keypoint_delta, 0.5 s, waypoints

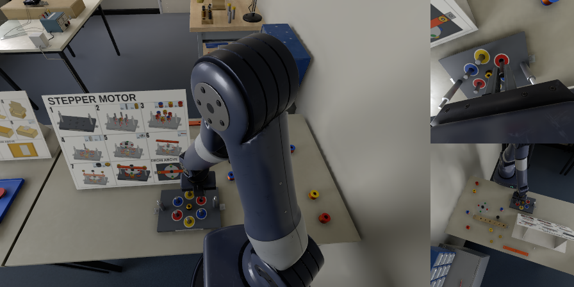R -53 674 283, 1 100 0, 100 -1 6, 11. Base. Head -3 53. Camera 758, 0 80 60, 100 0 0

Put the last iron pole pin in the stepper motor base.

R499507498507499501488500500 B500500501 E500500
